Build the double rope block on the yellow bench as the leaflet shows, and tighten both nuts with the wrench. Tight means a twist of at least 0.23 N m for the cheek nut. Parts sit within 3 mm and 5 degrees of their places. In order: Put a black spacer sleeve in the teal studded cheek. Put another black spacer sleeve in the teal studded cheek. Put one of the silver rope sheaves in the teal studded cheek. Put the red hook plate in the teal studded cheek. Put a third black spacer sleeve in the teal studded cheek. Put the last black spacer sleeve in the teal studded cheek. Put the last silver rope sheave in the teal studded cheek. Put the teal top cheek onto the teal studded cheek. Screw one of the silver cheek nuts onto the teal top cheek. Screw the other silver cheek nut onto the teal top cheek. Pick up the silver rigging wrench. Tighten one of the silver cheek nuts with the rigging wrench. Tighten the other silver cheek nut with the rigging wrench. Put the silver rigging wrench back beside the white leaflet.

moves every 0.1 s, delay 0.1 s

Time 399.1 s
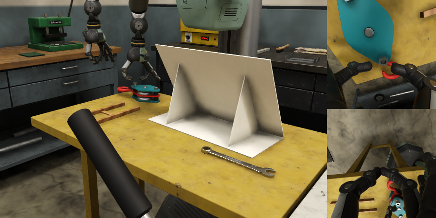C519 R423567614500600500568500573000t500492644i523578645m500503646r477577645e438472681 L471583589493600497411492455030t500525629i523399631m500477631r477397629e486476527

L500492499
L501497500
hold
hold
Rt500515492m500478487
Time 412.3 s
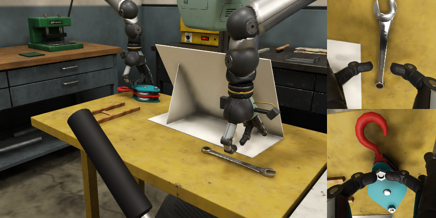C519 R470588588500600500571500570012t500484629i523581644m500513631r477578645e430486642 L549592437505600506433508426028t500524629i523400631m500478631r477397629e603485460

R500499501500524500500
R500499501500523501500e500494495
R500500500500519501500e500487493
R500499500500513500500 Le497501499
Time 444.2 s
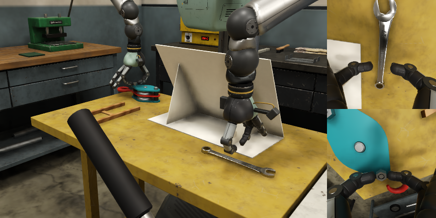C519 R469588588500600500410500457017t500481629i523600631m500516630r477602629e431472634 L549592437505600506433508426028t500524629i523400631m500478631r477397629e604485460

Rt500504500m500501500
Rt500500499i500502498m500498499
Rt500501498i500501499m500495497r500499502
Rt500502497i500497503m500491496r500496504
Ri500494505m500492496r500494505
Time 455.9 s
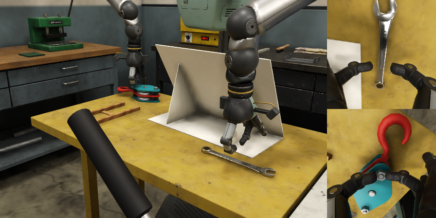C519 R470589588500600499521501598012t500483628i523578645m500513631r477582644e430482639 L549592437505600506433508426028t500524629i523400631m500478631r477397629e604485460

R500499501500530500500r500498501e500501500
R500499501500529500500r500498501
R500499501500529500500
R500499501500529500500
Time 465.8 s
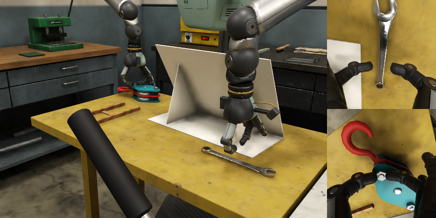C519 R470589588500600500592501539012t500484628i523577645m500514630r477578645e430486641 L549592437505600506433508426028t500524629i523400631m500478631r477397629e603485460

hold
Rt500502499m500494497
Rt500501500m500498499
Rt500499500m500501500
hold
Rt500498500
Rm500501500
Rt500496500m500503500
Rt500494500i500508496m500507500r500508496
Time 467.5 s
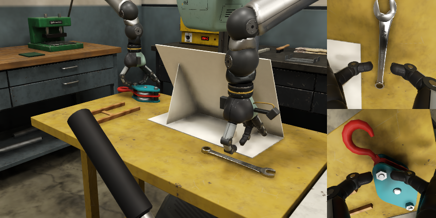C519 R470589588500600500589500546028t500476629i523600631m500522631r477601630e430485640 L549592437505600506433508426028t500524629i523400631m500478631r477397629e604486460

R500499501500454500500
R501499501499449500500e500492497
R501500501499448500500
R500500502500448501500
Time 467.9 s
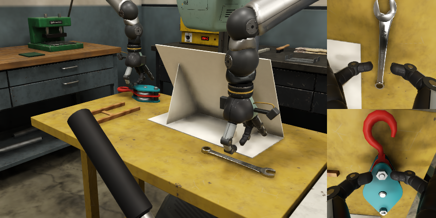C519 R470589588500600499543501590028t500476629i523600632m500522631r477603629e430483639 L549592437506600506433508426028t500524629i523400631m500478631r477397629e604486460

R500499502500449500500i500504496
R500499502500448500500e501492495
R500500501500449500500
R501500500500449500500
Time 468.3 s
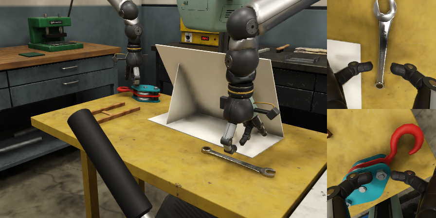C519 R469589588500600500466500594028t500476629i523600631m500522631r477603629e430480638 L549592437505600506433508426028t500524629i523400631m500478631r477397629e604486460

R501500501500448500500
R500499501499449500500e501491496
R500499502499449500500
R500499502500449501500
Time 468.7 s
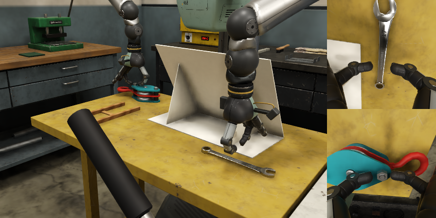C519 R469589588500600499409501542028t500476629i523600631m500522631r477603629e430477636 L549592437505600506433508426028t500524629i523400631m500478631r477397629e604485460

R500500502500450501500
R500499500500460500500
R501499501500471500500
R501500502500484500500e501495496
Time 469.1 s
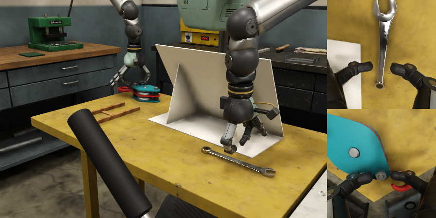C519 R469589587500600499404500472028t500476629i523600631m500522631r477603629e431474634 L549592437505600506433508426028t500524629i523400631m500478631r477397629e604485460

hold
R500499501
hold
hold
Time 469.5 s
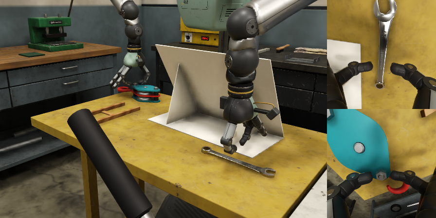C519 R469589588500600500409500459028t500476629i523600631m500522631r477603629e431473633 L549592437505600506433508426028t500524629i523400631m500478631r477397629e604485460

R500500501500499500500
Rt500502500i500502498m500498500
R501500501500499500500t500505500m500495500
hold
Rt500504500i500503497m500495500
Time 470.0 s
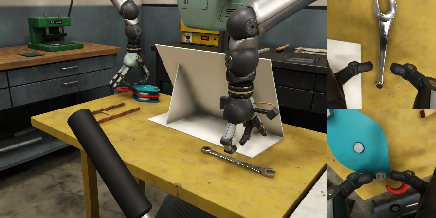C519 R469589587500600500409500457025t500478629i523600632m500521631r477603629e431473633 L549592437505600506433508426028t500524629i523400631m500478631r477397629e604485460

Rt500503500m500495500
Rt500503500m500495500
Rt500503500m500495500
Rt500504500m500499500
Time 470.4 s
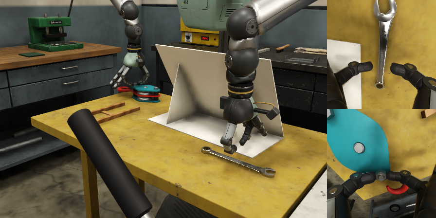C519 R469589587500600500410500457015t500482629i523599632m500515631r477603629e431473633 L549592437505600506433508426028t500524629i523400631m500478631r477397629e604485460

Rt500500499i500503497m500497499
Rt500502498i500501499m500494497r500497502
Rt500503497i500497502m500492495r500493506
Ri500495504m500493496
Rt500504498i500494504m500492496r500494505
Ri500496502r500494505
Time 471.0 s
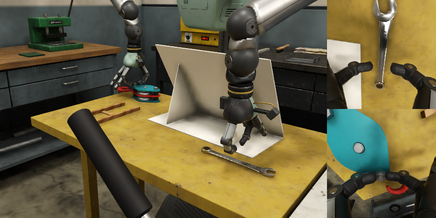C519 R469589587500600500410500457012t500483629i523594637m500513630r477598633e431473633 L549592437505600506433508426028t500524629i523400631m500478631r477397629e604485460

Ri500498501r500493505
Rr500494504
hold
R501500502500501500500t500504498i500504498r500496503
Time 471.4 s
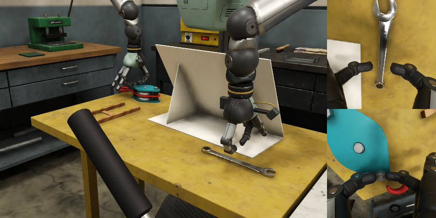C519 R469589587500600500410500457012t500483629i523585642m500513630r477590639e431473633 L549592437505600506433508426028t500524629i523400631m500478631r477397629e604485460

R501500502500506500500r500496503
R501499502499513500500
R501499502499521500500r500501499
R501499502500527500500i500499500
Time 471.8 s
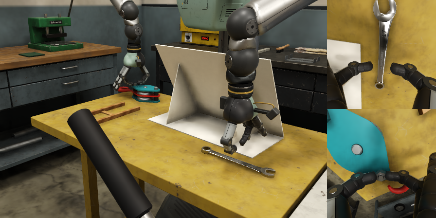C519 R469589587500600499406500467012t500483629i523588641m500513630r477586642e431473634 L549592437505600506433508426028t500524629i523400631m500478631r477397629e604485460

R501499502500530500500
R501499502500530500500i500498501
R501499501500529500500i500496502
R501499501500529500500i500495503
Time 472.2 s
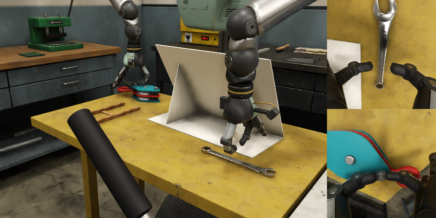C519 R469589588500600499400500509012t500483629i523587641m500513631r477585643e431476636 L549592437505600506433508426028t500524629i523400631m500478631r477397629e604485460

R501499502500530500500e500502501
R501499502500530500500
R501499501500529500500
R501499501500530500500
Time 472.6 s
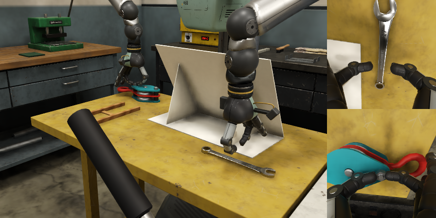C519 R469589588500600500414500552012t500483629i523582644m500513631r477584643e430477636 L549592437506600506433508426028t500524629i523400631m500478631r477397629e604486460

R501499501499530500500
R501499501499529501500
R501499501500530500500
R501499501500530500500e500502499
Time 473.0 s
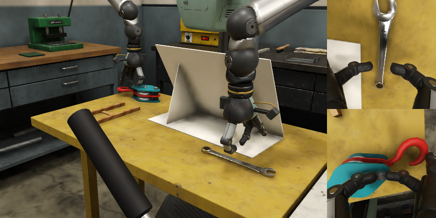C519 R469589588500600499446501584012t500483629i523582644m500513631r477584643e430479638 L549592437505600506433508426028t500524629i523400631m500478631r477397629e604486460

R501499501500529500500
R501500500500529500500
R501499500500530500500
R501499500500530500500
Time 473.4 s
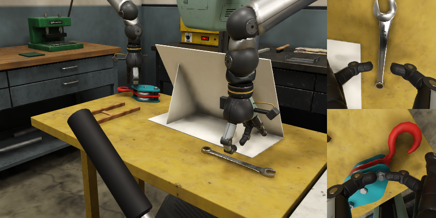C519 R469589588500600499488500599012t500483629i523582644m500513631r477584643e430481639 L549592437505600506433508426028t500524629i523400631m500478631r477397629e604485460

R501499500500529500500
R501499500500529500500e500502499
R501499500500529500500
R501499500500530500500
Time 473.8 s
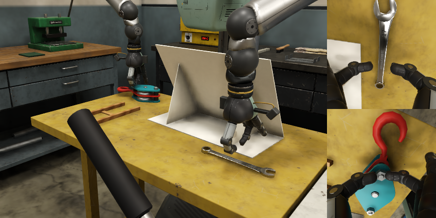C519 R470589588500600500533500594012t500483628i523582644m500513631r477584643e430483639 L549592437505600506433508426028t500524629i523400631m500478631r477397629e604486460

R501499501499530500500
R500500501499529500500
R500500500500529500500e501502498
R500499500500528500500
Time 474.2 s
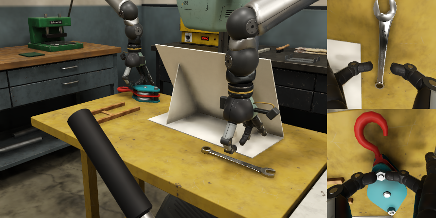C519 R470589588500600499571501570012t500483628i523582644m500513631r477584643e430485641 L549592437505600506433508426028t500524629i523400631m500478631r477397629e604486460

R500499500500523500500
R500499501500517500500
R500499501500509500500
hold
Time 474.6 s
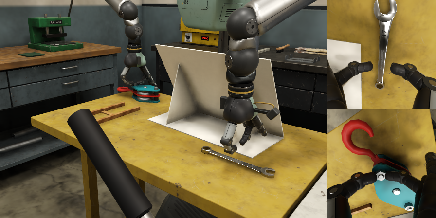C519 R470589588500600500591500541012t500483628i523582644m500513631r477584643e430486641 L549592437505600506433508426028t500524629i523400631m500478631r477397629e603485460

hold
Rt500502499m500493496r500503498
Rt500501500m500498499r500501499
Rt500499500m500501500r500501500
hold
Rt500499500r500502499
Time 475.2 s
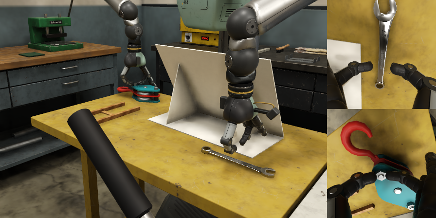C519 R470589588500600500592500539014t500483629i523582644m500515631r477583644e430486641 L549592437505600506433508426028t500524629i523400631m500478631r477397629e604485460

R500500501t500498500m500500499
Rt500497500i500504498m500504500r500504498
Rt500493500i500509494m500508499r500508495
Rt500495500i500514491m500509499r500507496
Ri500514490m500504499r500511492
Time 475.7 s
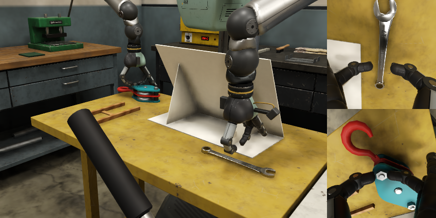C519 R470589588500600500592500539020t500480629i523585642m500518631r477586642e430486641 L549592437505600506433508426028t500524629i523400631m500478631r477397629e604485460

Ri500511492m500501500r500507495
Rr500508494
R501499501500498500500i500504497r500507494
R501500501500489500500i500504496
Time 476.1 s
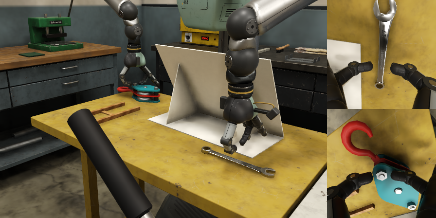C519 R470589588500600500592500539028t500476628i523599633m500523630r477596635e430486641 L549592437505600506433508426028t500524629i523400631m500478631r477397629e604485460

R500500501500478501500i500503497
R500500502500465501500i500503497r500504496
R501500501500454500500i500504496e500492495
R501499501500450500500
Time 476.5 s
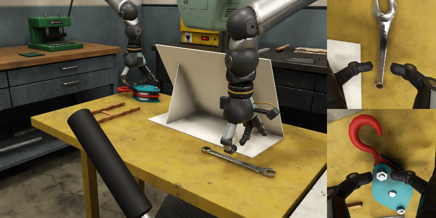C519 R470589588499600500574501567028t500476629i523599632m500522630r477599632e430485640 L549592437505600506433508426028t500524629i523400631m500478631r477397629e604485460

R500499501500448500500
R501499501500449500500
R501499501500448500500e500492497
R500499501500449500500
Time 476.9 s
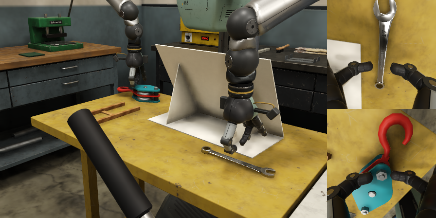C519 R470589588500600500505500600028t500476629i523600632m500522630r477599632e430482638 L549592437505600506433508426028t500524629i523400631m500478631r477397629e604486460

R500499501500449500500
R500499501499449500500e501491495
R501500501500449500500
R500499501500449500500
